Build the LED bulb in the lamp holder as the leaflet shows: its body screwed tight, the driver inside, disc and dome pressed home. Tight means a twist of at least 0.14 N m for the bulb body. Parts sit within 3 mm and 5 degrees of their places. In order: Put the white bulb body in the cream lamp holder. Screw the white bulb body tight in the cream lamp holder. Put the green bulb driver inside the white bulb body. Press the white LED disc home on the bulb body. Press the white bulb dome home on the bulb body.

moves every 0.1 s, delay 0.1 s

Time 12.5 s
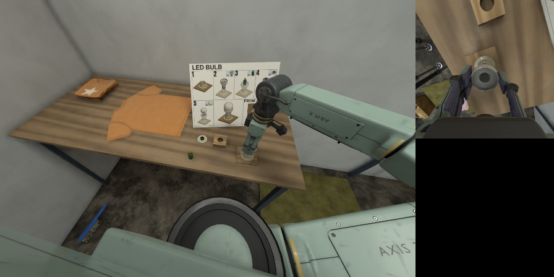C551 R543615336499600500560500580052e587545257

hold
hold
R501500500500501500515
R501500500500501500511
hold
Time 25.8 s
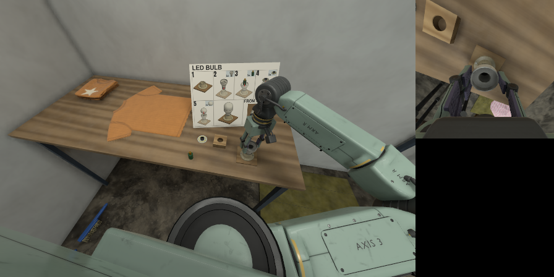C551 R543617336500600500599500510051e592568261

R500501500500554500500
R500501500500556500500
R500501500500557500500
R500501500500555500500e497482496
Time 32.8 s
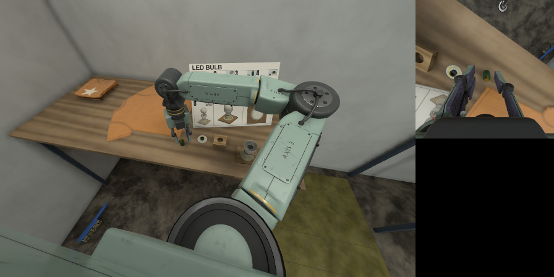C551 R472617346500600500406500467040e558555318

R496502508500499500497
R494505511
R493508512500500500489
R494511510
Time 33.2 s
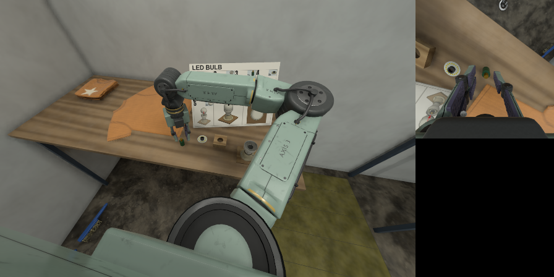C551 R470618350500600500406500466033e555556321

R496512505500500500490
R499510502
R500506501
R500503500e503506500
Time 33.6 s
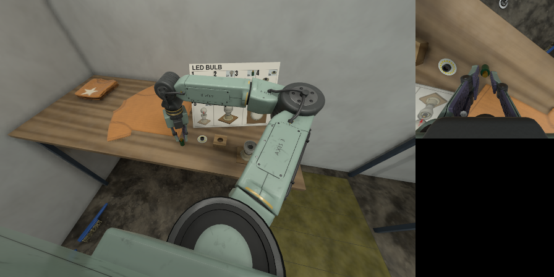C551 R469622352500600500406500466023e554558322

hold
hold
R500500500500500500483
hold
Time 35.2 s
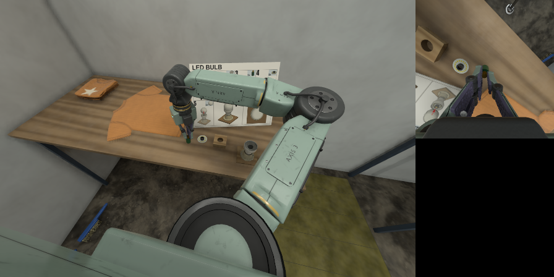C551 R481614349500600500415500448009e564557313

R549485490500480500500
R549486489499480500500
R550486488499480499500
R548486489500481499500e525501460
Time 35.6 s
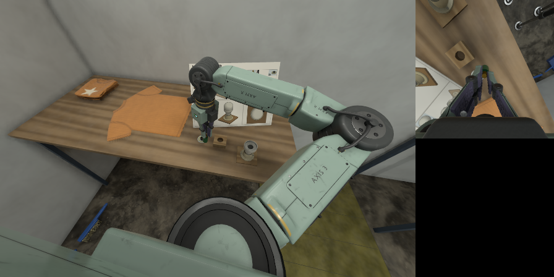C551 R501608345499600500433500426009e577560297

R549486489500480499500e522493456
R550487489499480499500e519487453
R550488489499480500500e515487453
R548488489500481500500e513495456
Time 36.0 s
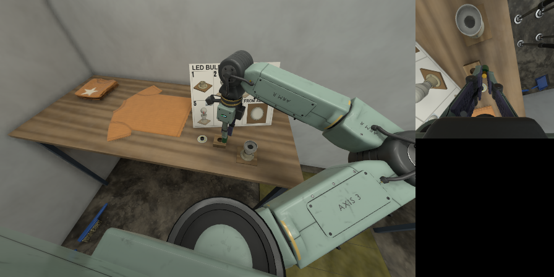C551 R522602340500600500456500410009e586556278

R547490490500481499500e510493458
R546494491500481499500e507496462
R538501493499483499500e505496469
R527508495499487500500e502496478
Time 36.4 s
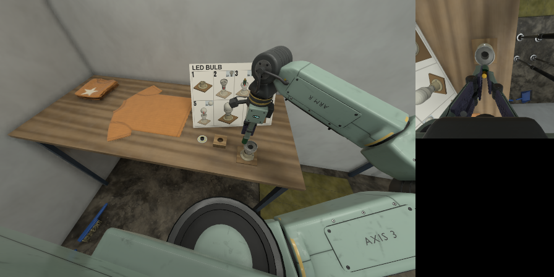C551 R540600337500600500481500402009e589555262

R514512497500491500500e501497486
R505511499e500500495
R500507500500498499500e500501501
Re500501502
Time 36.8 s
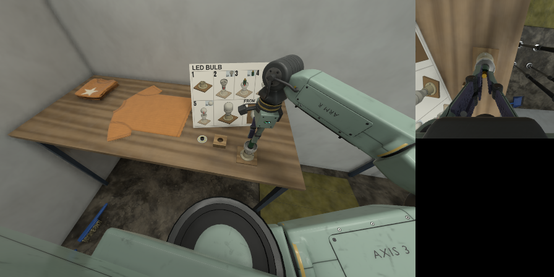C551 R544604336500600500489500401009e590555259

hold
hold
R501501499
R501502499
R501505499
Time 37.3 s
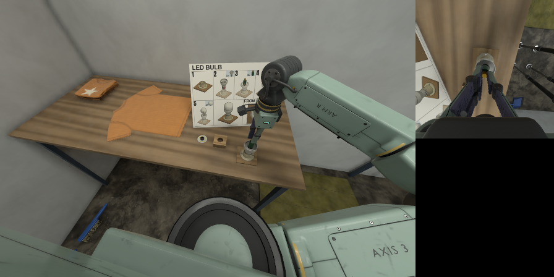C551 R544604336500600500489500401009e590555259

R501508500
R501511500
R501515500
R502519500
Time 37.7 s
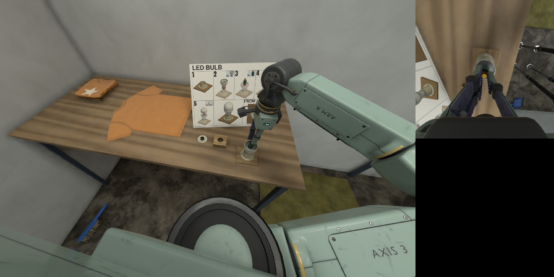C551 R544606336500600501489501401009e590557259

R501516500
R501510500
R502509500500501500511
R502505500
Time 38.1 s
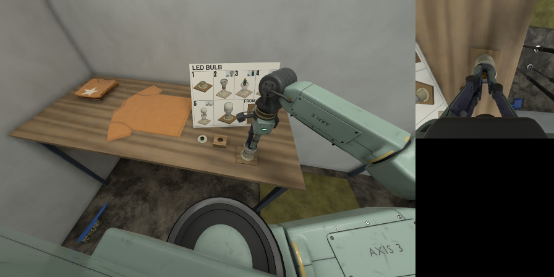C551 R544612336500600500489500401009e591559259

hold
hold
hold
hold
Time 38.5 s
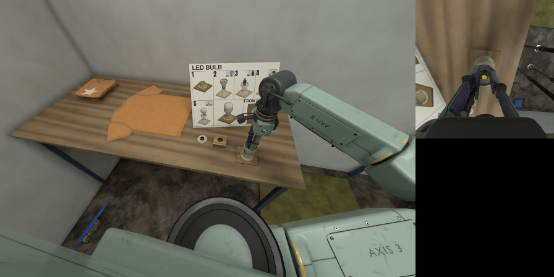C551 R544612335500600500489500401020e591559258

R497495502500498500500
R492489504500495500504
R480486509500490500500
R469489514500486500506
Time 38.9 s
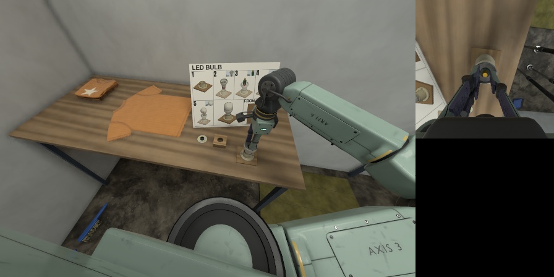C551 R542610336500600500493500400023e590558262

R459497519500483500500
R455505522500482500504
R454510522500482500500
R455512521500483500504
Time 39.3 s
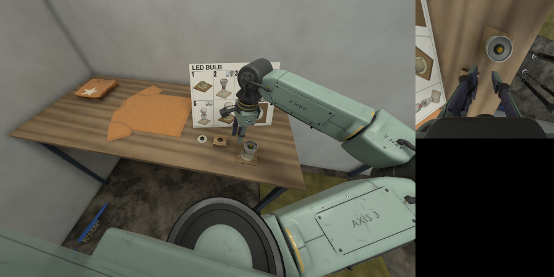C551 R525609344500600500517500401031e585557281

R456514520501483500500
R457516520501483500504
R457519520500483501500
R458520521500484501500
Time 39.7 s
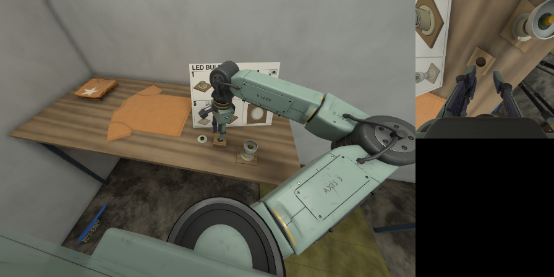C551 R507615353501600500541499409038e576559299

R464520518501486500500
R471519514501488500500
R482516508501491501500
R492512504501495501505
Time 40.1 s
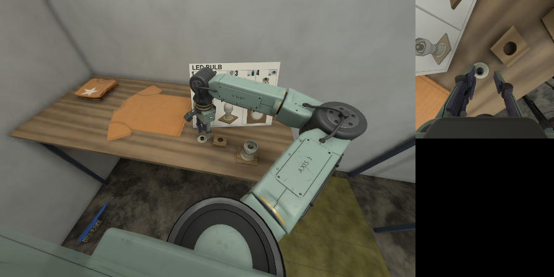C551 R493623360501600499557499418038e568563311

R498506501
R500502500
R500500500500500500497
hold
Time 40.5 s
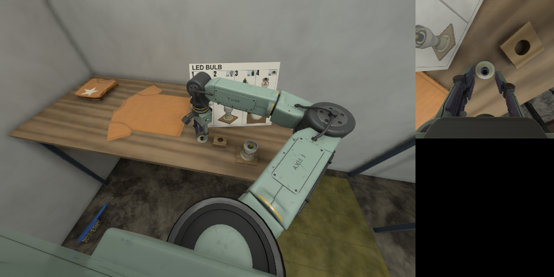C551 R492626360500600500560500420043e568564311

hold
hold
hold
R500503499500500500497
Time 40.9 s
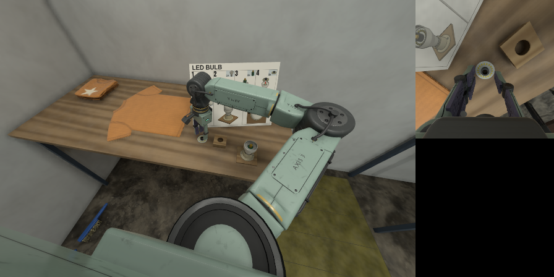C551 R492626360500600500560500420040e568564311

R500506499500500500492
R500509499
R500511499500500500496
R500510500
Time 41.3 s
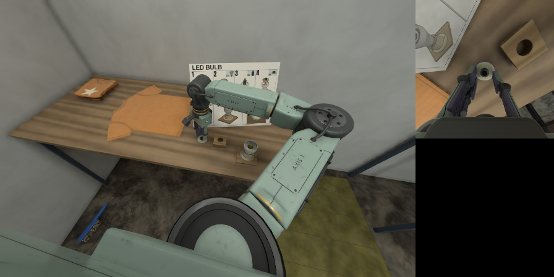C551 R492629360500600500560500420029e568566311

R501508500
hold
hold
hold
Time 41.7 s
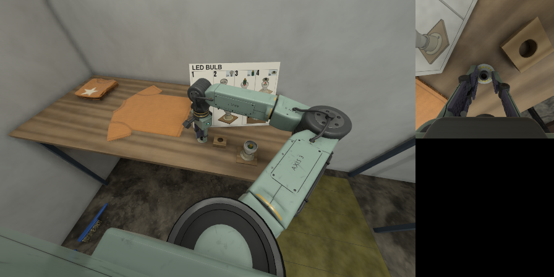C551 R492631360500600500560500420029e569567311

R500500500500500500471
hold
hold
hold
hold
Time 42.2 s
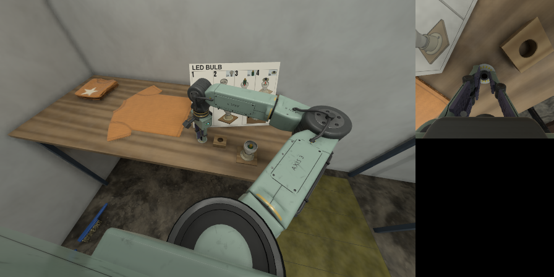C551 R493631360500600500560500420018e569567311

hold
hold
hold
R500493500500499500500
R503484498500497500500
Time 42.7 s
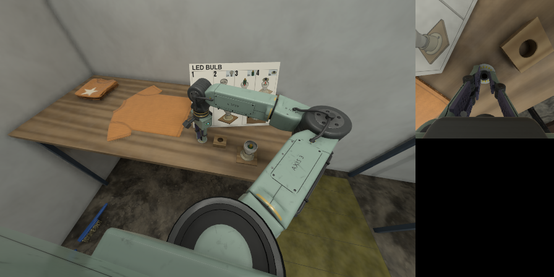C551 R493631360500600500560500420017e568566311

R513474493500493500500
R524471488500490500500
R535472484500487500500
R540477481499485500500
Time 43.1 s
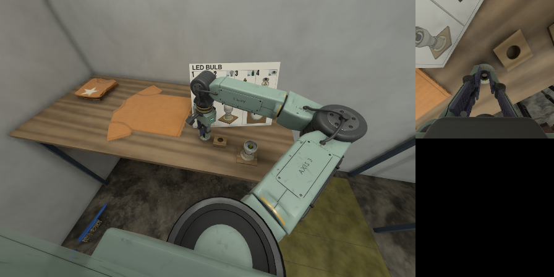C551 R499620357500600501568501427017e575562303

R544478479499484500500
R545480478499484500500
R545481479500483499500
R546482480499483499500
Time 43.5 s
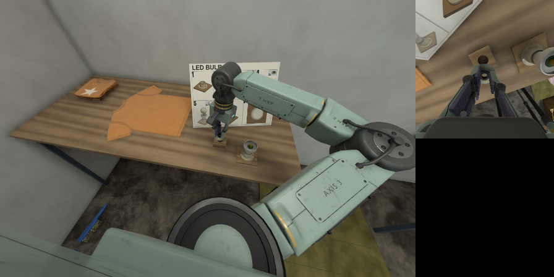C551 R517612348499600501583501444017e585562284

R546485480499483499500e514492455
R546489479499484500500e512491452
R540496481500485500500
R533502485500487500500e506502467
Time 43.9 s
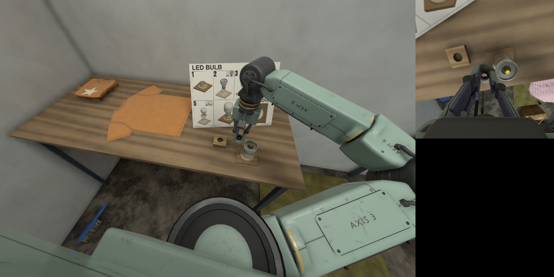C551 R535606339500600500594501465017e590561266

R520507492499491499500e503496479
R510507496499495499500e500491489
R503505498e500494494
hold
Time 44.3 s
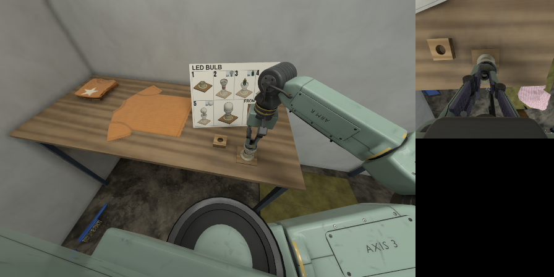C551 R543608336500600500597500476017e590559260

hold
hold
R501501500
R502503500
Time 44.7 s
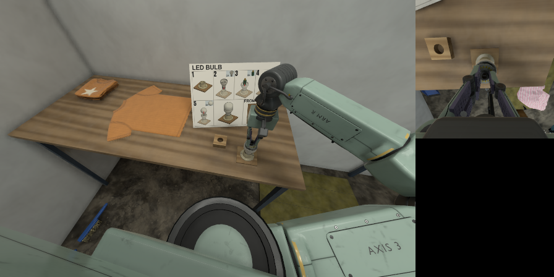C551 R543609336500600500597500476017e590559260

R502505500
R501506500
R500507500
R500507499500500500514
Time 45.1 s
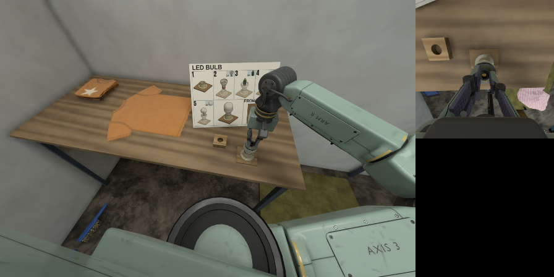C551 R544611336500600500597500476017e591560259

R500505499500500500507
hold
hold
hold
R501497500
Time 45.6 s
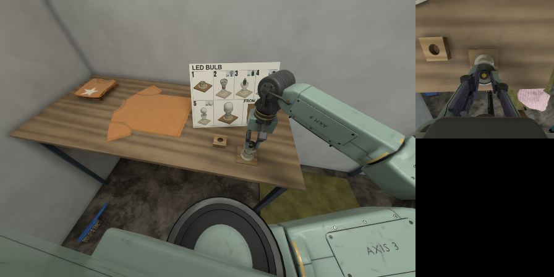C551 R544612336500600500597500476024e591560259

R501495500
R501495500
hold
hold
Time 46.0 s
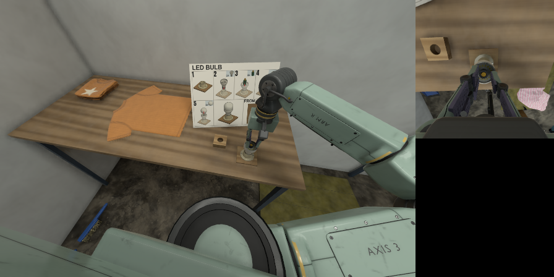C551 R544611336500600500597500476024e591560259

R500500500500500500490
hold
hold
hold
R500501500
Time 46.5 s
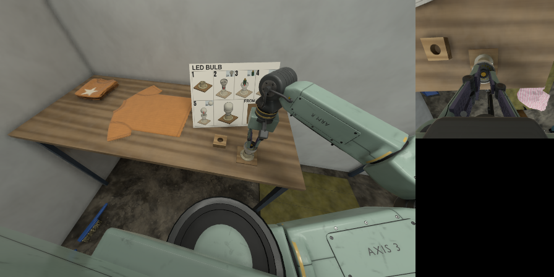C551 R544611336500600500597500476014e591560259

R500505500
R500509500
R500507500
hold
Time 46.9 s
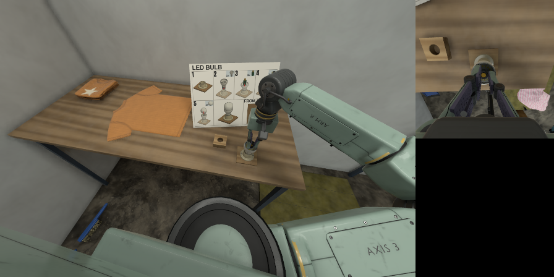C551 R544612336500600500597500476014e591561259

hold
R499496501500503500500
R496486503500507500505
R488474510500514500500
R480467517500519500500
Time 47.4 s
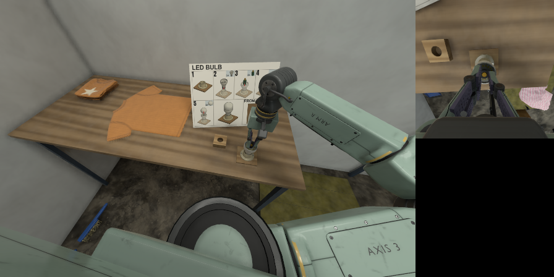C551 R543608336500600500595501469015e590557261

R472466525500524500500
R467470529500526500500
R462473533500528500500
R460476533500528500505e476482547
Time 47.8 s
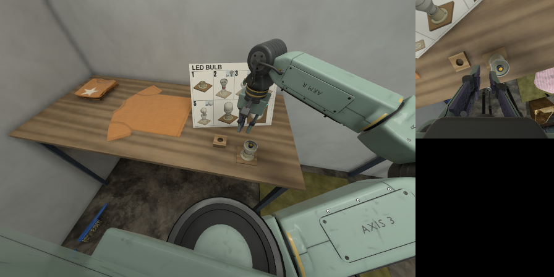C551 R531595347500600500579500439019e582544277

R459477533500527500500e474486546
R460478532500527500508e472488543
R460476532501528500500e470493544
R460476533501528500503e468497544
